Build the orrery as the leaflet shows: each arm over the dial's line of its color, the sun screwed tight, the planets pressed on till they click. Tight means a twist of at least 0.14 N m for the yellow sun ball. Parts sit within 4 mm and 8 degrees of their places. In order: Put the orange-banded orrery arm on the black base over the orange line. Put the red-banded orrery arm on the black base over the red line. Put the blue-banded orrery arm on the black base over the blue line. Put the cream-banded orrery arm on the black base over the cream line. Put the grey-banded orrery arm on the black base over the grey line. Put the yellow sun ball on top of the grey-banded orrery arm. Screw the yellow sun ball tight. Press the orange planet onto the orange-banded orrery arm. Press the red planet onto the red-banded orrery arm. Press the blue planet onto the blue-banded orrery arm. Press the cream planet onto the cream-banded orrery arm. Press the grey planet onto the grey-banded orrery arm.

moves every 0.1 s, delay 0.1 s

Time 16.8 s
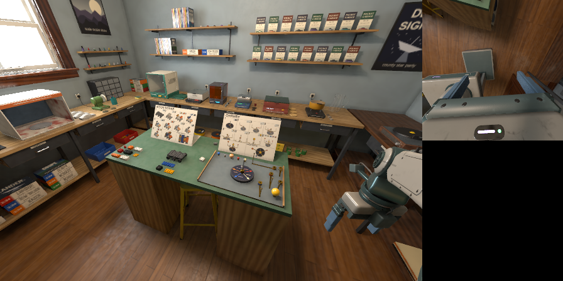C532 R596608307500600500600500493110e538523247

hold
B504500497
B514500490
B529499479
B543499469
B554498462
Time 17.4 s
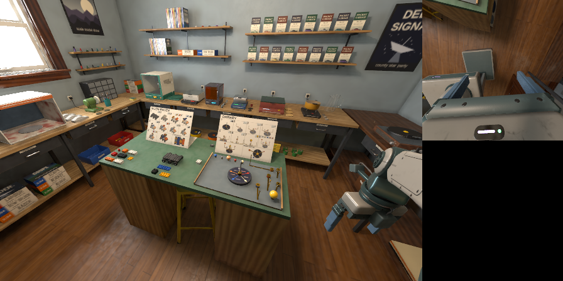C531 R596608307500600500600500493110e538523245

B561498458
R501500500 B565497454
B564497455
B559498458
B550498466
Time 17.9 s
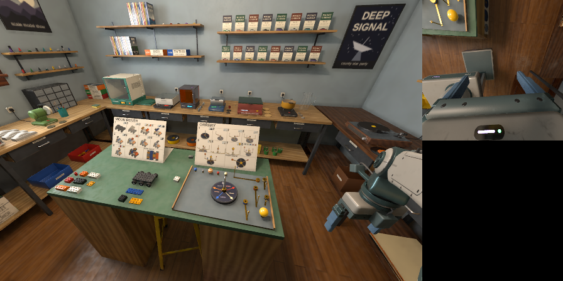C532 R596609307500600500600500493110e538523244

B538499474
B524499483
R499499499 B510500495
hold
hold
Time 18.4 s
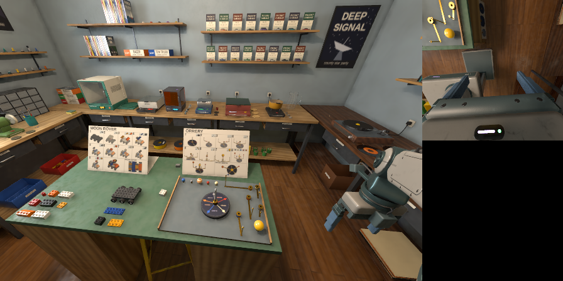C532 R596608307500600500600500493110e538523247

hold
hold
hold
R499500502500500500460
R495504513500502500460
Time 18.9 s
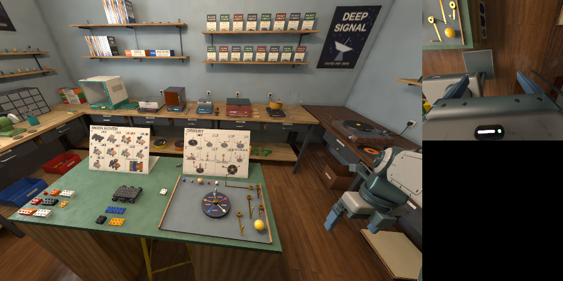C532 R596608307500600500600500493102e538523247

R489508526500504500460
R482513542500508500462
R476517553500511500500
R473520559500513500500
R473521560500514500500
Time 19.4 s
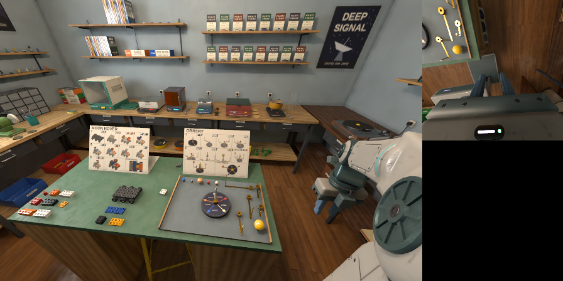C532 R588614326500600500598500481033e540522257

R474522561501515500500
R474523560501516500500
R473525560501516500500
R473526559501516500500
R474527559501516500500
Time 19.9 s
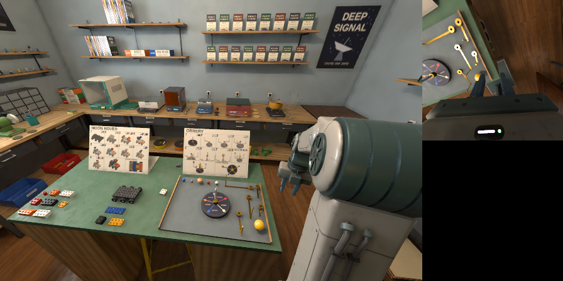C532 R574627359500600499588499452033e542527288

R475529558501516500500
R475532557501516500500
R476535555501516500500
R477538551501515500500
R480540546501513500500
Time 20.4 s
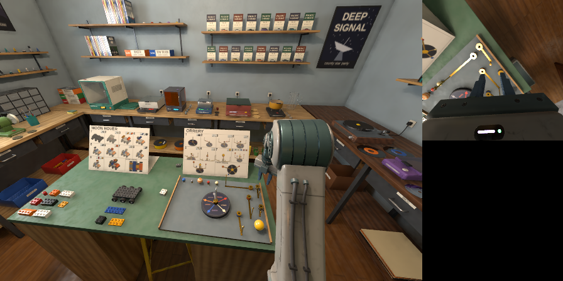C532 R563642385500600499573499432033e540537310

R484540536501511500500
R490537526501509500500
R495531515501506500500
R498523507500504500500
R500512502
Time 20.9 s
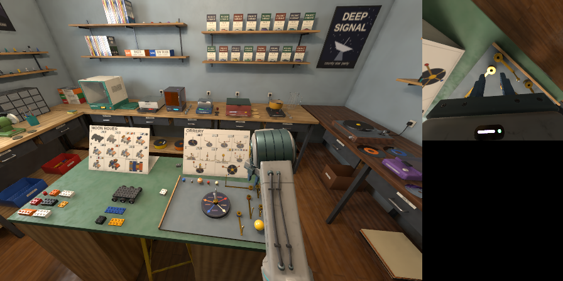C532 R556661399500600500561499421033e537552328

R501504500
hold
R500500500
R499501500
R499506500
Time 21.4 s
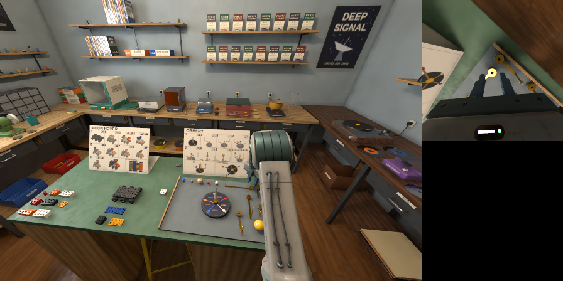C532 R556663399500600500560499420033e536554330

R498513499501500501500
R498518499
R500517500500500500500
R500513500
R500508500
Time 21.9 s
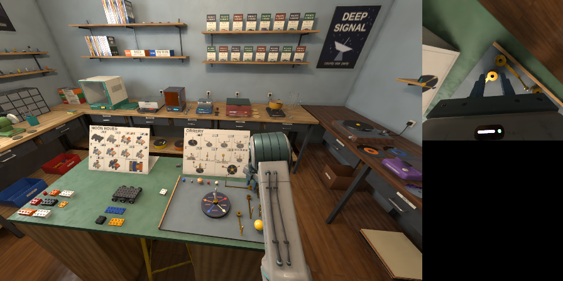C532 R556669399500600500560500420033e537557332

hold
R500501500
R500500500500500500467
hold
hold
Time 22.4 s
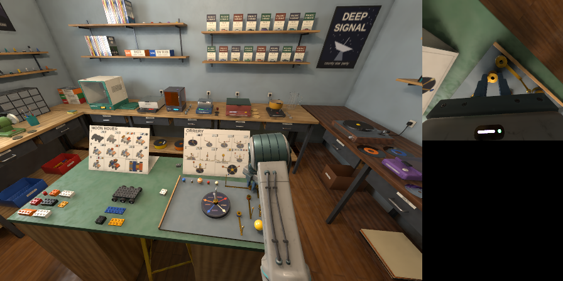C532 R556671399500600500560500420023e537558333

hold
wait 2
R498486499
R494470497500501500500
R482455491500503500500
R471449484500504500500
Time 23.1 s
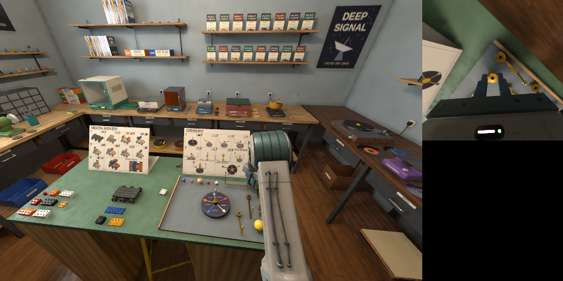C532 R554663398500600500559500420023e536555330

R459449479500505500500
R453454475500505500500
R448461472499506500500
R445466471499506500500
R444472470499505500500
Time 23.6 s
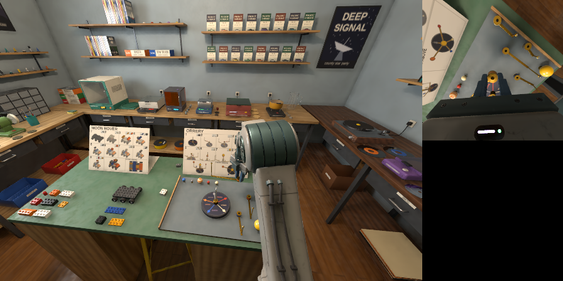C532 R531640387500600500552500414023e526539312

R445478471500505500500
R451487474500504501500
R459497478500503501500
R473507486499502500500
R484512492
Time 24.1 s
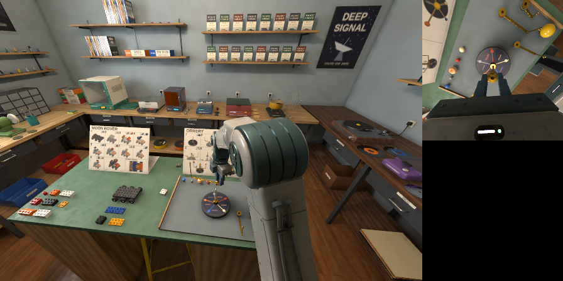C532 R507633374500600500545500411023e519532298

R493510497500501501500
hold
hold
hold
R500500500
R500501500
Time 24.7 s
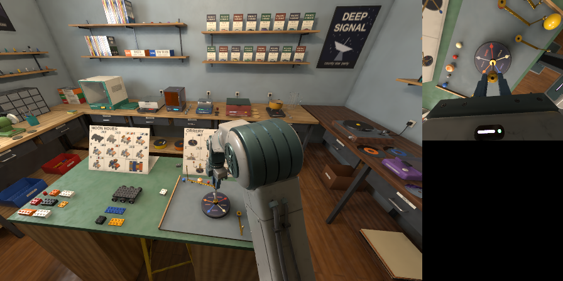C532 R504636373500600500544500410023e517533298

R500503500500499500500
R500505500
R501506500
R501506500
R500506500
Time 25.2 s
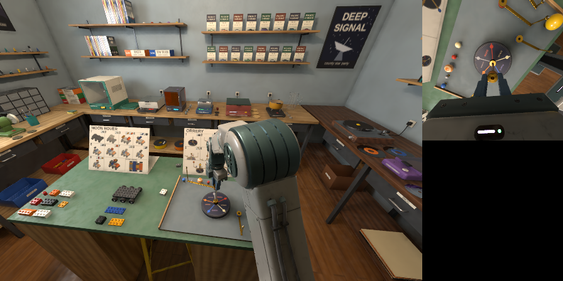C532 R504639373500600500545500411023e517533299

R500506500
R500505500
R500505500
R500500500
hold
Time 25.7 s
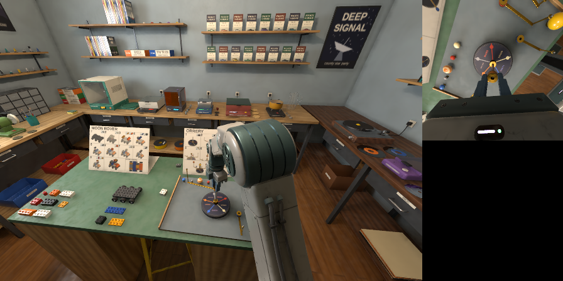C532 R504641373500600500545500411023e516534300

hold
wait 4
R500500499500499500500
R501499499500498500500
R501500499500499500500
R501501500500501500500
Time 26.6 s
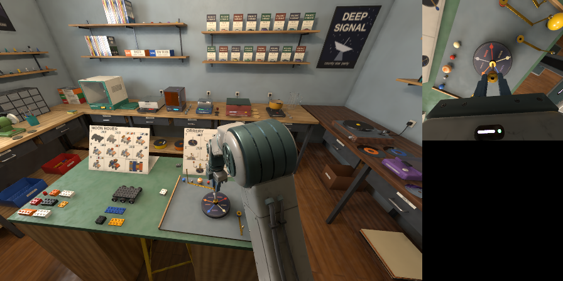C532 R504641373500600500546500411023e517534300

R500503500500502500500
R500504500
R500503500
hold
hold
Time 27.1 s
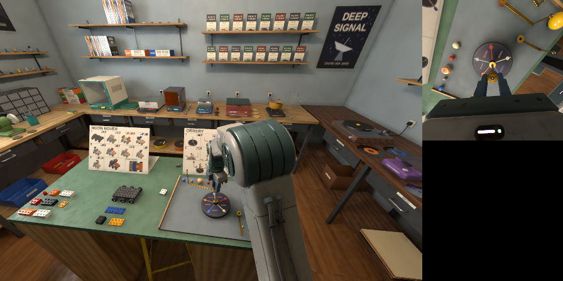C532 R504642373500600500545500411023e516534300

R500509500
R500519500
R500527500
R500528500
R501528500
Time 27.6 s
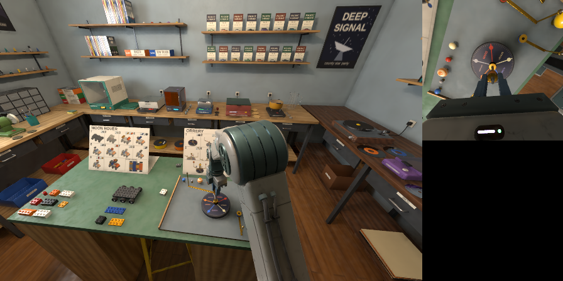C532 R504649373500600500545500411023e515536304

R500525500
R500520500
R500514499500500500515
R500507499500500500510
R501502500
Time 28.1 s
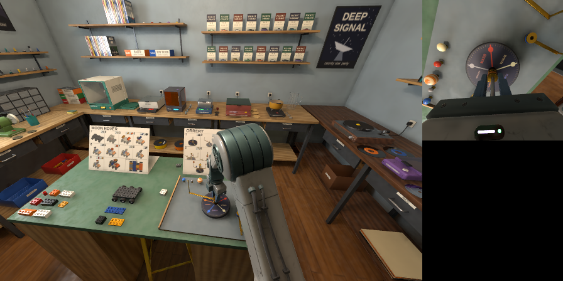C532 R504660373500600500545500411037e513541310

hold
hold
hold
R503490501
R510481502
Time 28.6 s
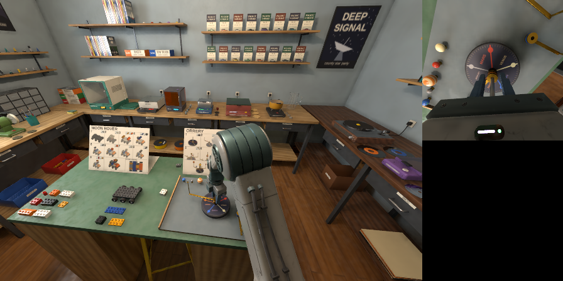C532 R504661373500600500545500411033e513541310

R528481507
R546490511500499500500
R556498514500498500500
R558502514
R556506513500499500500
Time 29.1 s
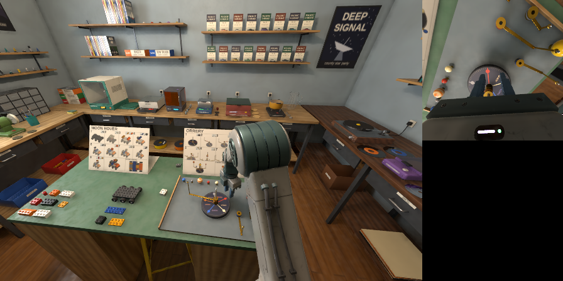C532 R524655377500600500546500411033e520539310

R553509513500499500500
R545511511500498500500
R536511509
R524512506
R515511504
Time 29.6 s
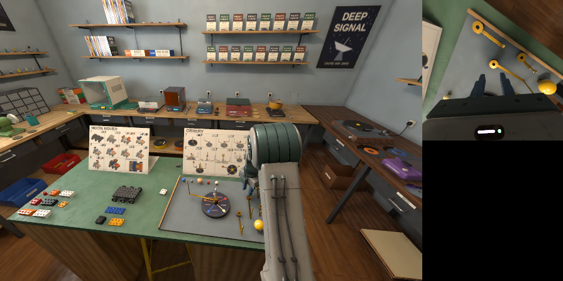C532 R547660382500600500548500412033e531543317

R507507501
hold
hold
hold
R500508500
